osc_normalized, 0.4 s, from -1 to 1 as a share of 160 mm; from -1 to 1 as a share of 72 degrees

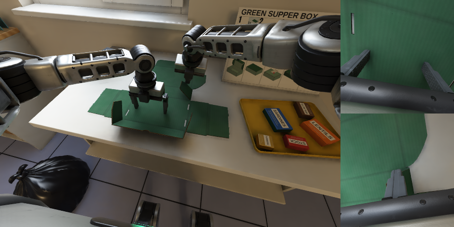R 611 20 56, 34 4 -94, -4 -100 -6, 0. L 464 152 15, 2 0 -100, -6 -100 0, 110. Base. Camera 113 13 428, 63 11 -77, 17 -99 0

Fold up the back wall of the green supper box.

[0.068, -0.162, -0.060, -0.034, 0.008, -0.014, 1.00, 0.000, 0.000, 0.000, 0.000, 0.000, 0.000, -1.00, 0.000, 0.000, 0.000]
